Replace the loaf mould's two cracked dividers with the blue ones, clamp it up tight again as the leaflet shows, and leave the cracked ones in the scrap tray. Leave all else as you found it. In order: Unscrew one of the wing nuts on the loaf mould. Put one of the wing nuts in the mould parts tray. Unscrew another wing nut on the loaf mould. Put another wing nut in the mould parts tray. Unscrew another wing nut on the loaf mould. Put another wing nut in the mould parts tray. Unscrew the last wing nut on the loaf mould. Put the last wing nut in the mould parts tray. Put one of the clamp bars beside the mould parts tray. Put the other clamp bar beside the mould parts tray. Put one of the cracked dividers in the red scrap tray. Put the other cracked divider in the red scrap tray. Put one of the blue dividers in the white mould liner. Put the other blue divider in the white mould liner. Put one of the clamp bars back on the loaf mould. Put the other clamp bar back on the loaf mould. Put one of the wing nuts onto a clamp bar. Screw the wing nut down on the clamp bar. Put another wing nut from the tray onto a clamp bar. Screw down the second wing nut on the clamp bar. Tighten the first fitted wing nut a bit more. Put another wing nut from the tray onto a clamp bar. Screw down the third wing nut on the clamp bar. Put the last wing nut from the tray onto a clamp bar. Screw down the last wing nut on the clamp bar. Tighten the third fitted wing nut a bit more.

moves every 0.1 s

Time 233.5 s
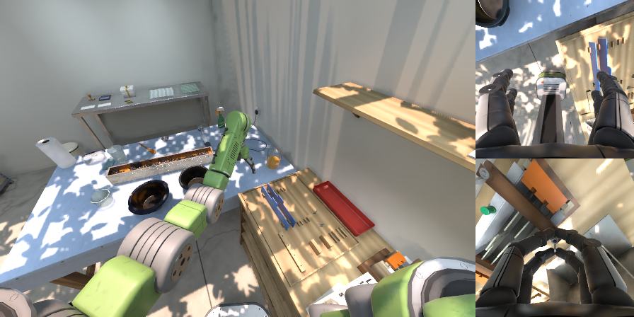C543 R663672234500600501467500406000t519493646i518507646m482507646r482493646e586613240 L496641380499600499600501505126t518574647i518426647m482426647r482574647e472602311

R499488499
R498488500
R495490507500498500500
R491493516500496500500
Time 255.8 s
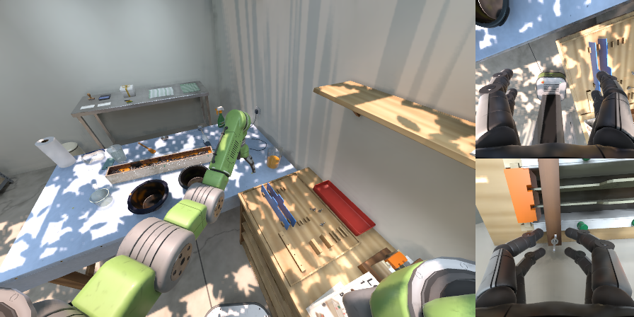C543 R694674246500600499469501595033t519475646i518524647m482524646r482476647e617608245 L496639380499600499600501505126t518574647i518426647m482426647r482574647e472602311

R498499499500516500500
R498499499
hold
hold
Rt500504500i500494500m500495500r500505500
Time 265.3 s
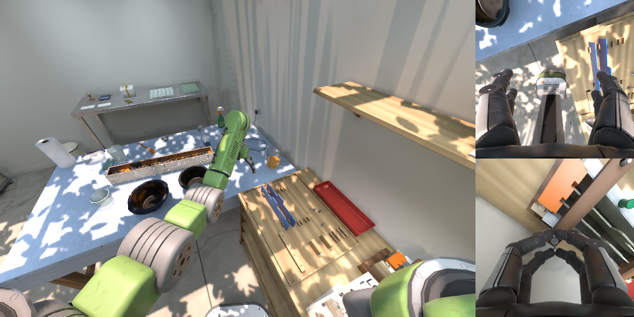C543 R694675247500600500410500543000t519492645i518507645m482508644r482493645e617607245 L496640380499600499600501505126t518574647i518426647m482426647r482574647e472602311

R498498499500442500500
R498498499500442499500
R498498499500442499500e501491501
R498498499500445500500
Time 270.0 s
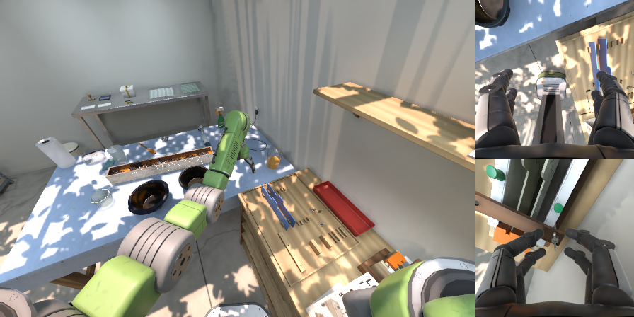C543 R694675246499600499561501579032t519476646i518524646m482524647r482476646e617610245 L496640380499600499600501505126t518574647i518426647m482426647r482574647e472602311

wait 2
R499499499
hold
Rt500501500i500499500m500499500r500501500
Rt500505500i500496500m500495500r500504500
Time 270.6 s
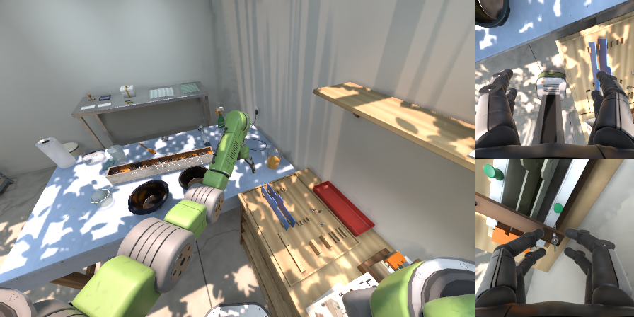C543 R694675246499600499561501579031t519476646i518524646m482524647r482476646e617610245 L496640380499600499600501505126t518574647i518426647m482426647r482574647e472602311

hold
Rt500505500i500496500m500495500r500504500
Rt500505500i500496500m500495500r500504500
Rt500504500i500496500m500495500r500504500
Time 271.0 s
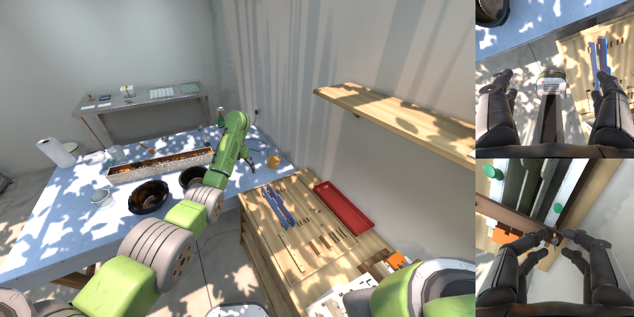C543 R694675246499600499561501579020t519483646i518519646m482518647r482481646e617610245 L496640380499600499600501505126t518574647i518426647m482426647r482574647e472602311

Rt500505500i500496500m500495500r500504500
Rt500505500i500496500m500495500r500504500
Ri500496500m500495500r500504500
Rt500503500i500496500m500496500r500504500
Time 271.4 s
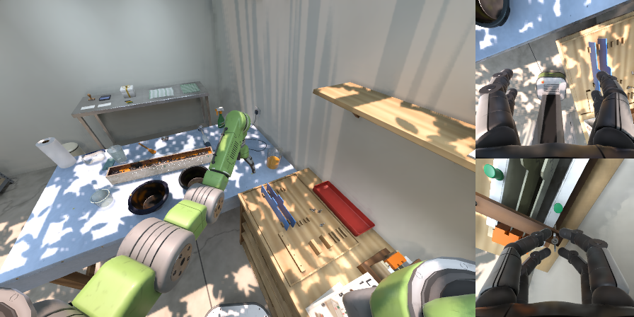C543 R694675246499600499561501579010t519489646i518514646m482512647r482486646e617610245 L496640380499600499600501505126t518574647i518426647m482426647r482574647e472602311

Rt500502500i500496500m500497500r500504500
Ri500498499m500497499r500502499
Rt500505498i500493497m500492497r500507497
R498499499500487500500t500501500i500498500m500499500r500502500
R498498499500470500500t500502499i500497499m500496498r500503499
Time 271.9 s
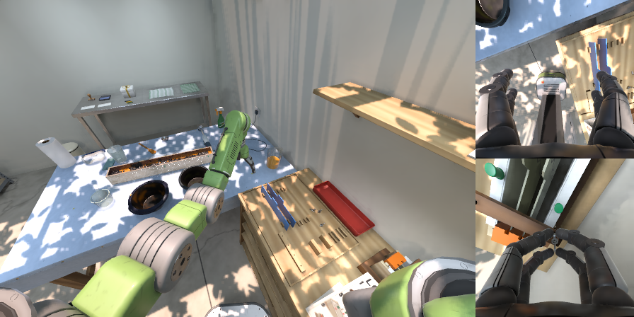C543 R694676246499600499556501583002t519492646i518509645m482508646r482491645e617610245 L496640380499600499600501505126t518574647i518426647m482426647r482574647e472602311

R498498499501456500500t500504498i500493498m500492497r500507498
R498499499501447500500t500499501i500499501m500502501r500501501
R498499499500443500500
R498499499500443500500t500497502m500505502r500500501
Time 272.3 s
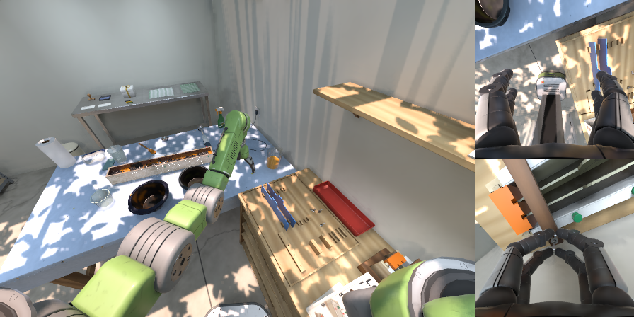C543 R694675246500600499488501599003t519491646i518511647m482508646r482489647e617609245 L496640380499600499600501505126t518574647i518426647m482426647r482574647e472602311

R498499499500442500500m500503500
R499499499500442500500t500499500m500501500r500502500
R498499499500442500500
R498498499500442500500r500503499
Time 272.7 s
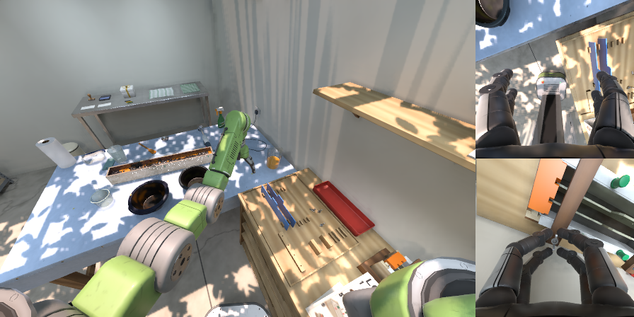C543 R694675247500600500418500558006t519490647i518511647m482510646r482488648e617607245 L496640380499600499600501505126t518574647i518426647m482426647r482574647e472602311

R498499499500442499500i500497499
R498499499500443500500r500504498
R498499499500442500500
R499498499500442500500i500497499
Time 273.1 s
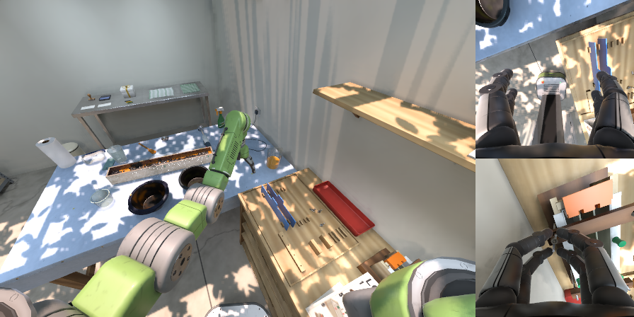C543 R694675247500600500402500478005t519490647i518511647m482510647r482489647e617606245 L496640380499600499600501505126t518574647i518426647m482426647r482574647e472602311

R498498499501446500500r500504498
R498498499501452500500
R498498499500467500500
hold
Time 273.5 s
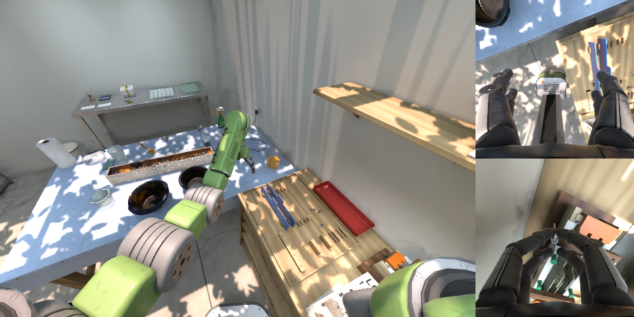C543 R694675247500600500437500422005t519490647i518510647m482510647r482490647e617605245 L496640380499600499600501505126t518574647i518426647m482426647r482574647e472602311

R498499499500497499500i500497498
hold
Rr500503499
R499498498r500502499
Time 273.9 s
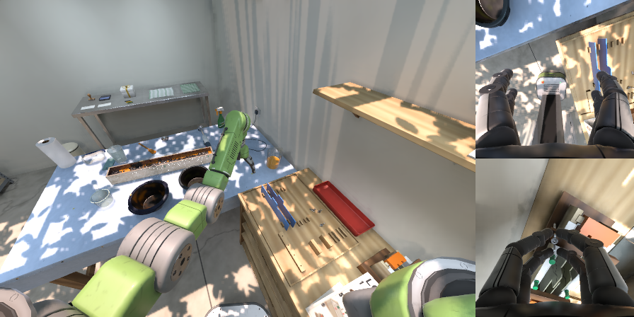C543 R694675247501600500439501421004t519490647i518510646m482510647r482491646e616606245 L496640380499600499600501505126t518574647i518426647m482426647r482574647e472602311

Rt500494500i500504499m500506500r500496499
Rt500488500i500512500m500512500r500488500
Rt500487500i500517500m500514500r500483500
Ri500513501m500510500r500487501
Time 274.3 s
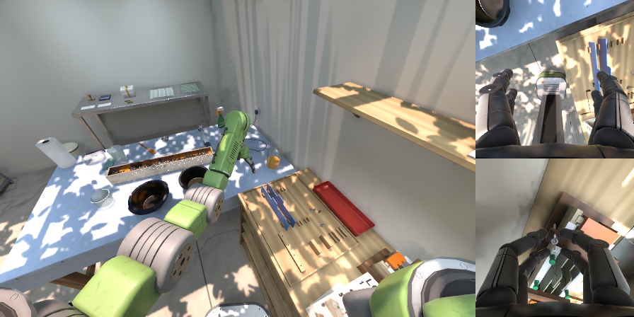C543 R694675247501600500439501421023t519480647i518518646m482519647r482481646e616605245 L496640380499600499600501505126t518574647i518426647m482426647r482574647e472602311

Ri500506501r500494501
hold
R498499499500511500500
R498499499500528500500
